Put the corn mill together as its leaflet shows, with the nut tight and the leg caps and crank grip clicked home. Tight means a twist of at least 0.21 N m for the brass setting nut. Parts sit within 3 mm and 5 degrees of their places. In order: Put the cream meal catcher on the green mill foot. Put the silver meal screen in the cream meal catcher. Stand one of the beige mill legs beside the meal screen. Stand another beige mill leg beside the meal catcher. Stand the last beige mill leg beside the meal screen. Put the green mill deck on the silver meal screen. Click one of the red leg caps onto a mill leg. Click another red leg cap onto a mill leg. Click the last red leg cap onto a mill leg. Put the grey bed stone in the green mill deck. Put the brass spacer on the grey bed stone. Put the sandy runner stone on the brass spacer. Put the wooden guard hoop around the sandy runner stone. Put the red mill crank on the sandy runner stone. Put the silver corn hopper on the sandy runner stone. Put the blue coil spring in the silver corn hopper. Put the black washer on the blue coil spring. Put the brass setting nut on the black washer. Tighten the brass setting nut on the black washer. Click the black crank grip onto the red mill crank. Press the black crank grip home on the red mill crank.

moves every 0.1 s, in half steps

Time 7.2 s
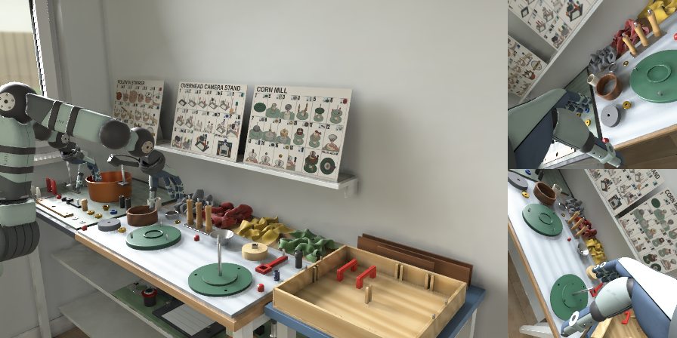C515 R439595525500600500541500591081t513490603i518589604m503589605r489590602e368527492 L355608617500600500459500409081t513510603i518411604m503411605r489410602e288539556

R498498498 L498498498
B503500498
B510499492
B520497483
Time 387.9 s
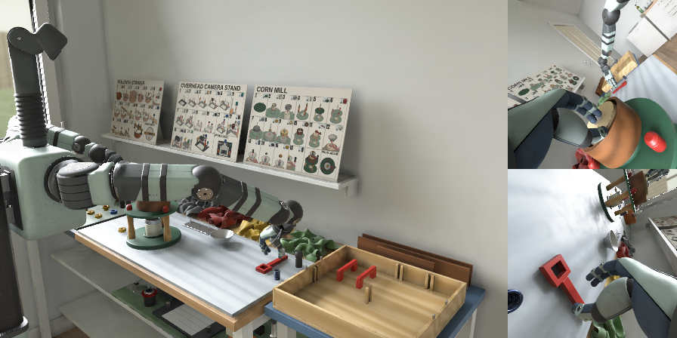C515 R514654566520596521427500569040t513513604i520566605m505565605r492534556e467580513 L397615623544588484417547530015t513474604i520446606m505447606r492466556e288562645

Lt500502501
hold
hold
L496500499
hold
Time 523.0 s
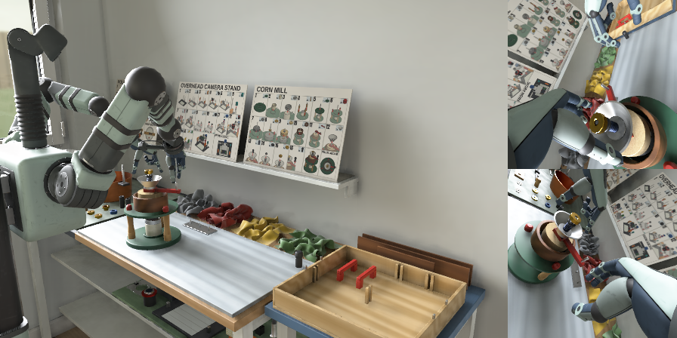C515 R435597590500600500503500600039t513513605i520565606m505565605r492534555e437519500 L406600623500600500402500480054t513507604i513417606m505464563r492466555e318529634

Lt500487501i500508500
Lt500488500i500508499
Lt500489500i500508499
Lt500489500i500509500
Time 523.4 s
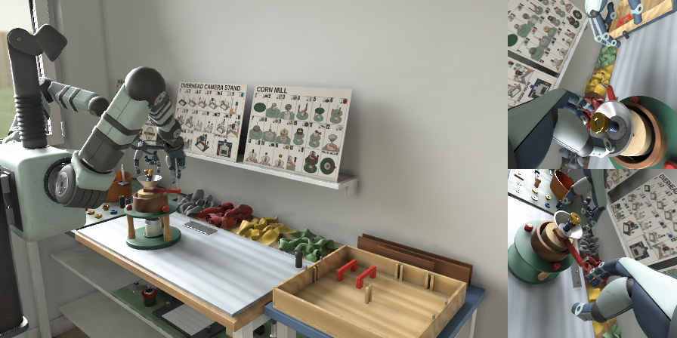C515 R435597590500600500503500600039t513513605i520565606m505565605r492534555e437519500 L406600623500600500402500480035t513493604i513427605m505464563r492466555e318529634

Lt500494500i500506500
Lt500496500i500506500
Lt500497500i500505500
hold
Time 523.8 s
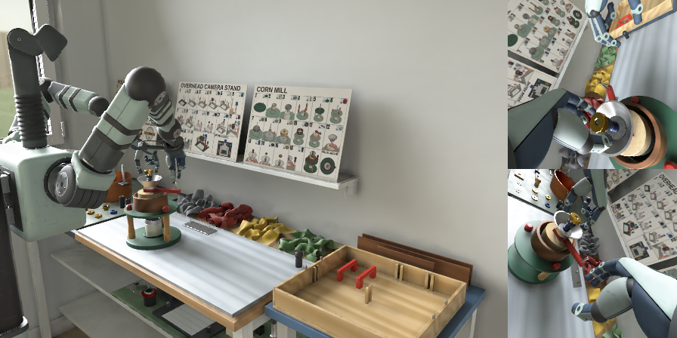C515 R435597590500600500503500600039t513513605i520565606m505565605r492534555e437519500 L406600623500600500402500480025t512487604i513435605m505464563r492466555e318529634

Lt500499500
L500500498
Lt500497500i500504500
Lt500496500i500505500
Lt500496500i500505500
Lt500496500i500505500
Lt500496500i500505500
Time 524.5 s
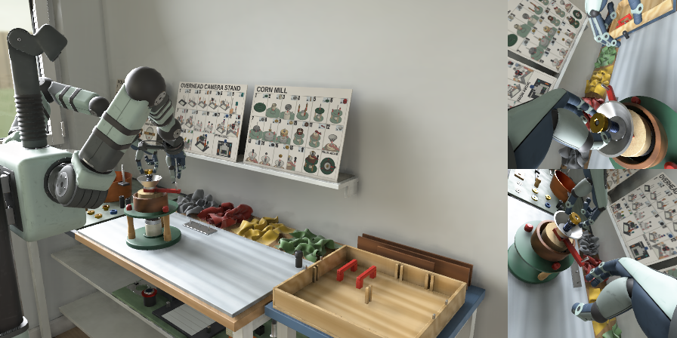C515 R435597590500600500503500600039t513513605i520565606m505565605r492534555e437519500 L407600623500600500402500480017t513482604i513441606m505464563r492466555e318529634

Lt500496500i499500500
Lt500496500i500499500
Lt500497499i500505499m500500499
Lt500494499i501510498m500500498r500500498
Lt500497499i501508498m500500497
Li501507499m500500497r500500497
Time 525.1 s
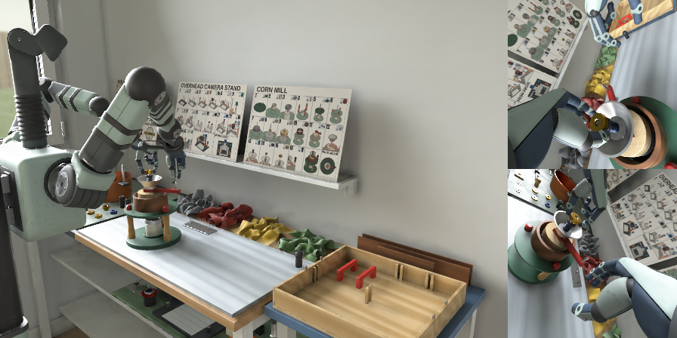C515 R435597590500600500503500600039t513513605i520565606m505565605r492534555e437519500 L407600623500600500402500480015t513480604i513443605m505464560r492466553e318529634

Li501506499m500500497
Lt500496499i501505499r500499498
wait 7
Lt500495500i501507499m500499499r500500499
hold
Lt500495499m500499498
Lm500500499r500500499
Lt500495499
hold
Lt500494499i501508498m500500499
hold
Lt501491498i501509498m500500501
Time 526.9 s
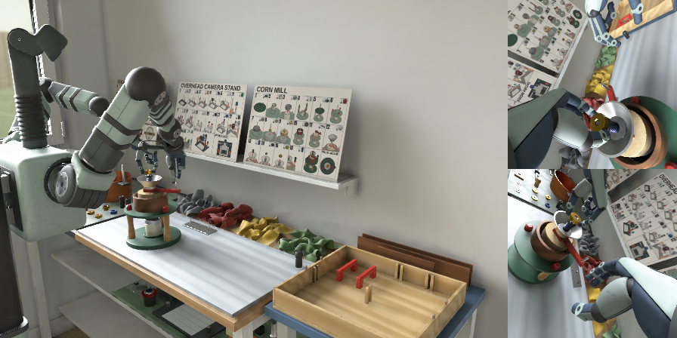C515 R435597590500600500503500600039t513513605i520565606m505565605r492534555e437519500 L407600623500600500402500480015t513480604i513443606m505463556r492465550e318529634

Lt500500499i501500500m500500502r500500501
Lt500505500i500495500m500500503r500500502
Lm500500503r500500503
L498498498t501504500i499497500
Li498499500m500500502r500500502
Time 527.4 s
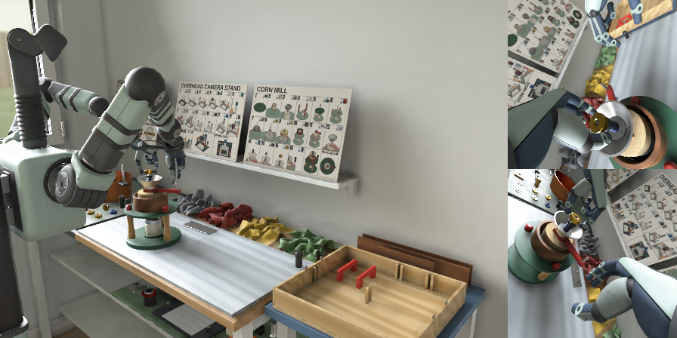C515 R435597590500600501503499600039t513513605i520565606m505565605r492534555e437519500 L406600623500600500402500480021t513484604i513438606m505463559r492465552e318529634

Lt502501500
Lt501498500i499502500m500500502
Lt501493500i501507500r500500501
Lt500487499i502512499
Lt500487498i502513498
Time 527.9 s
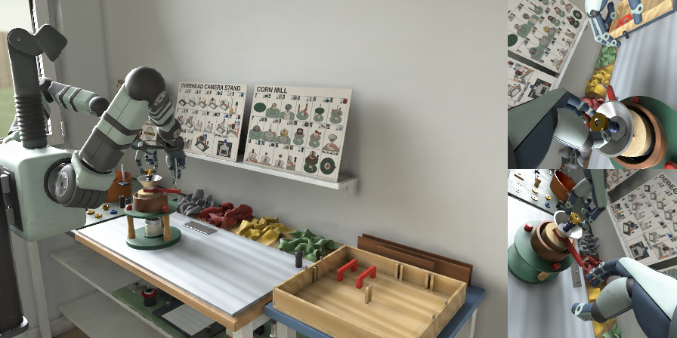C515 R435597590500600500503500600039t513513605i520565606m505565605r492534555e437519500 L407600623500600500402500480015t515480604i512442606m505463561r492465554e318529634

Lt497490498r500500501
Lt496491498i502511497
Lt495490498i504511497
Lt495490498i505511497m500499501
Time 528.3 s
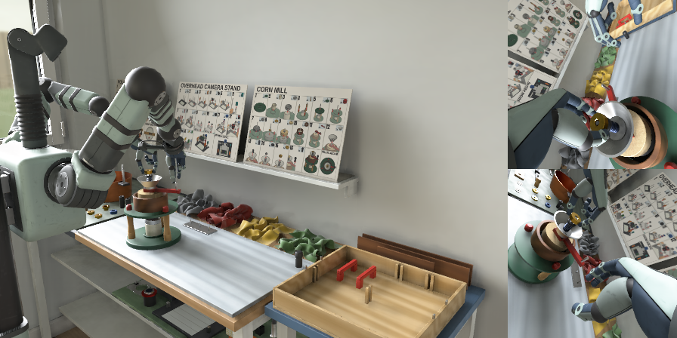C515 R435597590500600500503500600039t513513605i520565606m505565605r492534555e437519500 L407600623500600500402500480013t512479604i514443606m505463561r492465555e318529634

Lt495489498i505512497
Lt496487498i504512497
Lt497487498i503513497
Lt498487499
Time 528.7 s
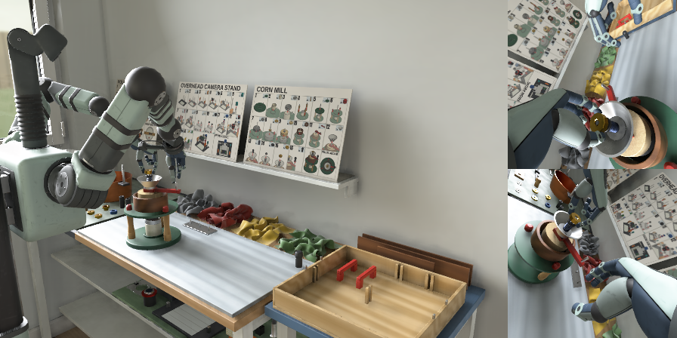C515 R435597590500600501503499600039t513513605i520565606m505565605r492534555e437519500 L406600623500600500402500480010t504476604i522445606m505462562r492465555e318529634

Li500512497
Lt496500500i504500500
Lt495503500i505497500
Lt497505500i503496500
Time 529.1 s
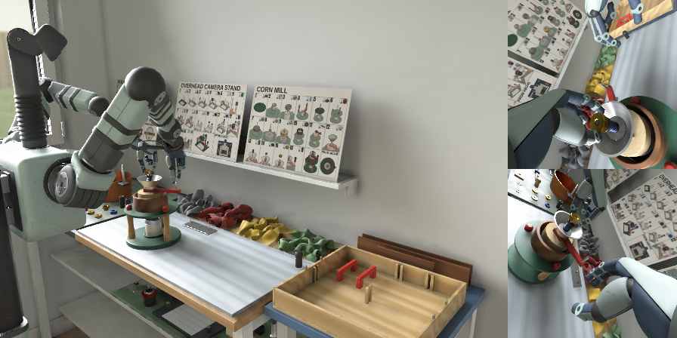C515 R435597590500600501503499600039t513513605i520565606m505565605r492534555e437519500 L406600623500600500402500480008t499475604i527447606m505462562r492465555e318529634

Lt503507500i496494500
Lt511508500i489493500
Lt516507500i485494500
Lt513503500i488498500
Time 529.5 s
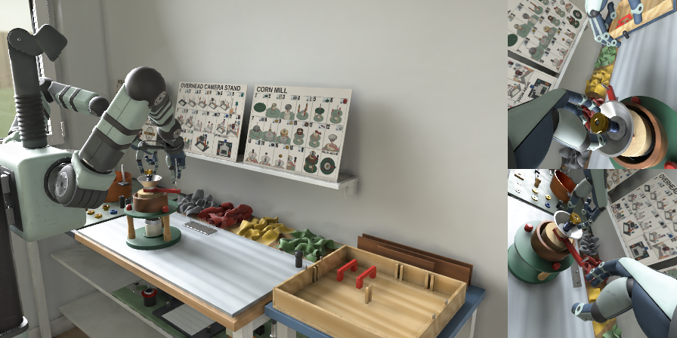C515 R435597590500600500503500600039t513513605i520565606m505565605r492534555e437519500 L406600623500600500402500480020t507483605i519439606m505462562r492465555e318529634

Lt508497499i494504499
Lt503490499i499510499
Lt501487498i501513498
Lt498490498
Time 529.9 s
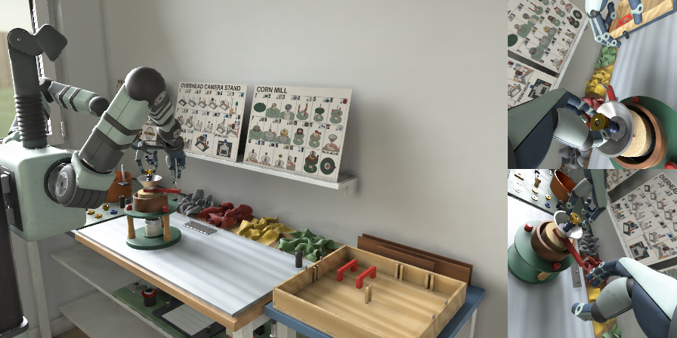C515 R435597590500600500503500600039t513513605i520565606m505565605r492534555e437519500 L407600623500600500402500480014t514479604i513443606m505462562r492465555e318529634

Lt497491498
Lt496491498i503510498
Lt495490498i504511497
Lt495489498i505511497
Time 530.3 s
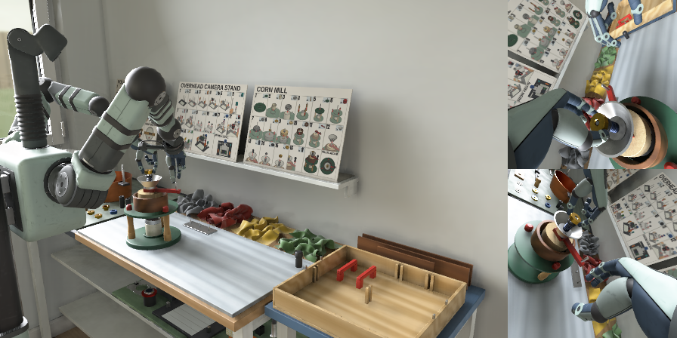C515 R435597590500600501503499600039t513513605i520565606m505565605r492534555e437519500 L407600623500600500402500480013t511479604i515443606m505462562r492465555e318529634

Lt495488498i505512497
Lt496487498i504512497
Li502512497
Lt499487499i500512498
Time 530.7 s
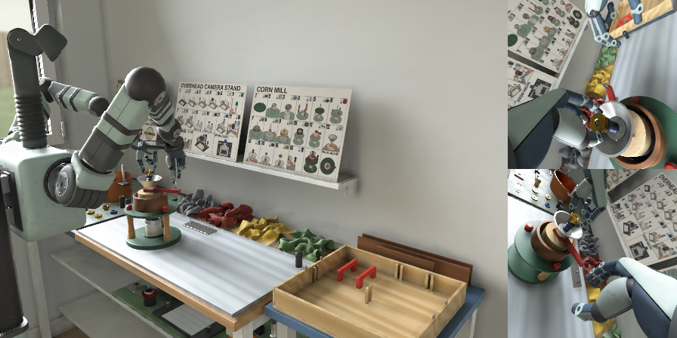C515 R435597590500600501503499600039t513513605i520565606m505565605r492534555e437519500 L406600623500600500402500480009t503476604i523446606m505462562r492465555e318529634

Lt495499500i503501500
Lt494502500i504498500
Lt496504500i504497500
Lt501506500i500495500
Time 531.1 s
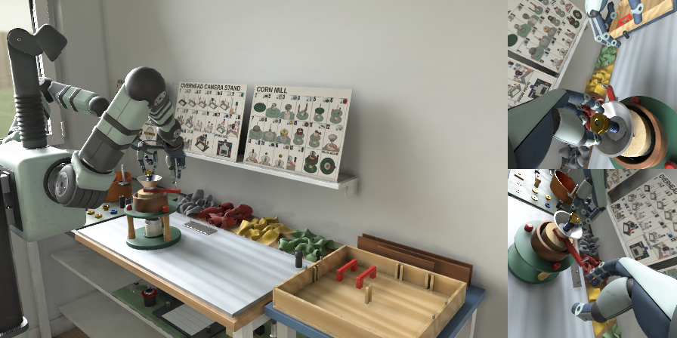C515 R435597590500600501503499600039t513513605i520565606m505565605r492534555e437519500 L407600623500600500402500480010t497476604i528446606m505462562r492465555e318529634

Lt508507500i492493500
Lt515507500i486493500
Lt515505500i485495500
Lt510500500i491501500
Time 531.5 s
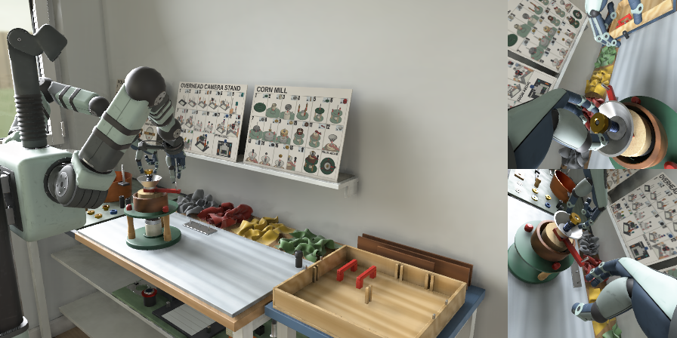C515 R435597590500600500503500600039t513513605i520565606m505565605r492534555e437519500 L406600623500600500402500480021t510484605i516438606m505462562r492465555e318529634

Lt505493499i497508499
Lt502487498i501513498
Lt498488498i502513498
hold
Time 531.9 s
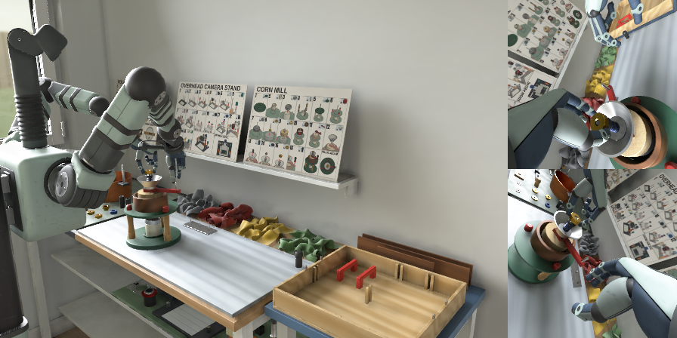C515 R435597590500600500503500600039t513513605i520565606m505565605r492534555e437519500 L407600623500600500402500480014t514479604i513443606m505462562r492465555e318529634

Lt497491498i503510497
Lt496490498
Lt495489498i504511497
Lt495488498i505511497
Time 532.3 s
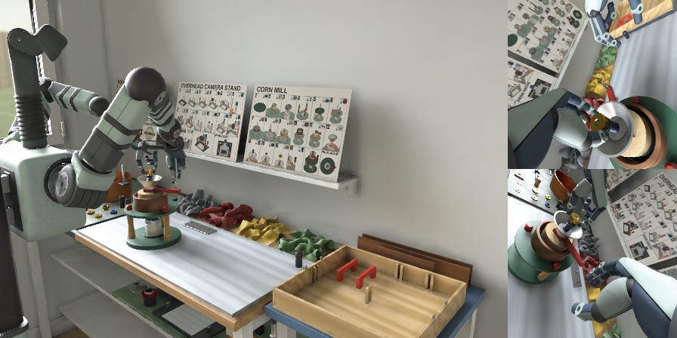C515 R435597590500600500503500600039t513513605i520565606m505565605r492534555e437519500 L407600623500600500402500480013t510479604i516443606m505462562r492465555e318529634

Lt496487498i505512497
Lt497487498i503513497
Lt499487499
Lt495498500i503503500
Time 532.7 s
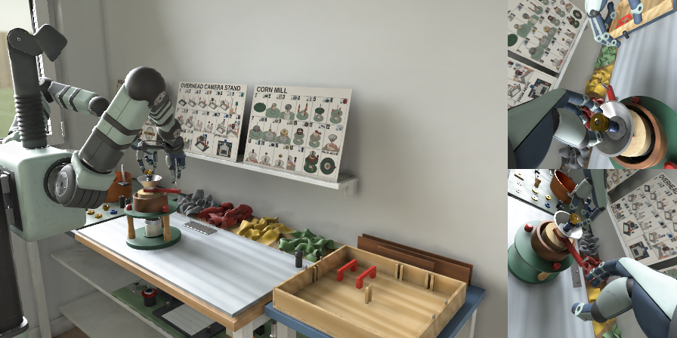C515 R435597590500600501503499600039t513513605i520565606m505565605r492534555e437519500 L406600623500600500402500480008t502475604i524447606m505462562r492465555e318529634

Lt495501500i504500500
Lt495503500i505498500
Lt498504500i501496500
L498500498t505507500i495493500
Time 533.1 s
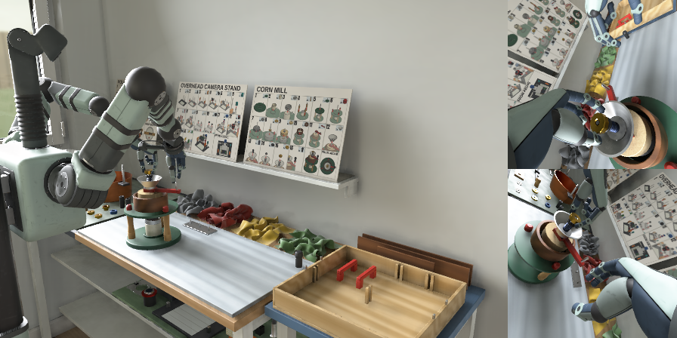C515 R435597590500600500503500600039t513513605i520565606m505565605r492534555e437519500 L407600623500600500402500480011t497477605i528445606m505462562r492465555e318529634

Lt513507500i488493500
Lt516506500i485495500
Lt513502500i489499500
Lt507496499i495505499
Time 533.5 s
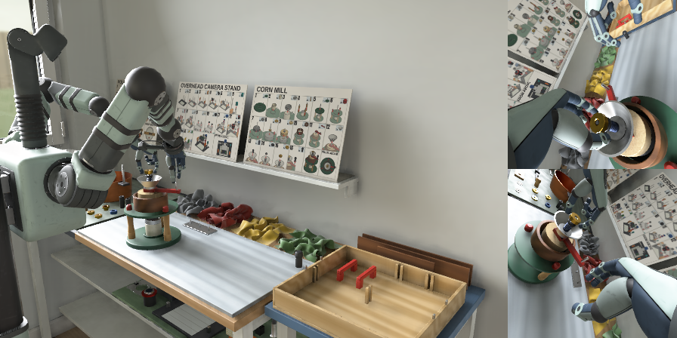C515 R435597590500600500503500600039t513513605i520565606m505565605r492534555e437519500 L406600623500600500402500480021t512484605i514438606m505462562r492465555e318529634

Lt502489498i499511498
Lt500487498i501513498
Lt497490498
Lt497491498i503510498
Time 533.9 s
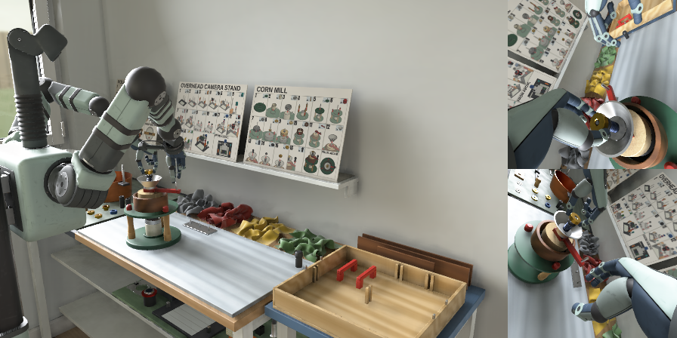C515 R435597590500600500503500600039t513513605i520565606m505565605r492534555e437519500 L407600623500600500402500480014t514479604i512443606m505462562r492465555e318529634

Lt496491498
Lt496490498i505511497
Lt495489498i505511497
Lt495488498i505512497
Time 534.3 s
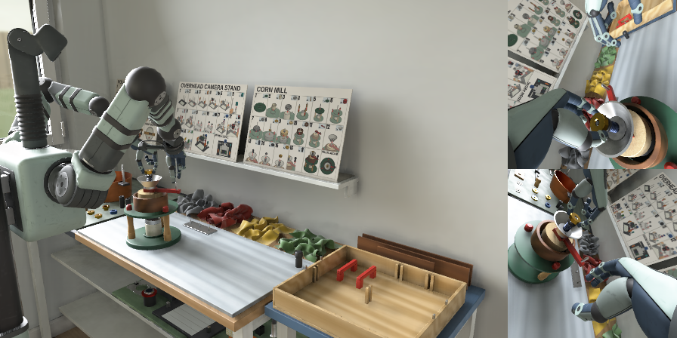C515 R435597590500600501503499600039t513513605i520565606m505565605r492534555e437519500 L407600623500600500402500480013t509479604i518444606m505462562r492465555e318529634

Lt496487498i503512497
Lt498487499i502512498
Lt500487499i500512498
Lt495499500i503501500
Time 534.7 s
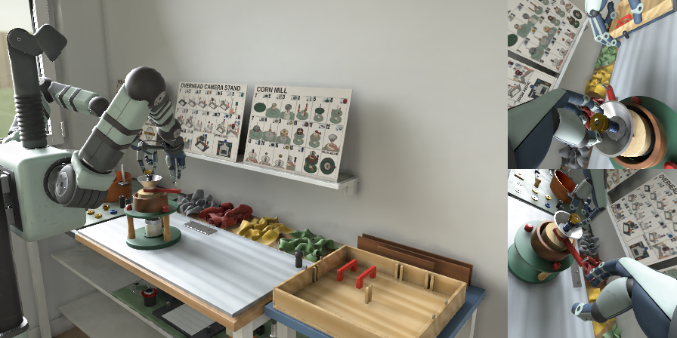C515 R435597590500600501503499600039t513513605i520565606m505565605r492534555e437519500 L406600623500600500402500480007t501475605i525448606m505462562r492465555e318529634

Lt494503500i504498500
Lt496504500i503496500
Lt502506500i498494500
Lt510507500i490493500
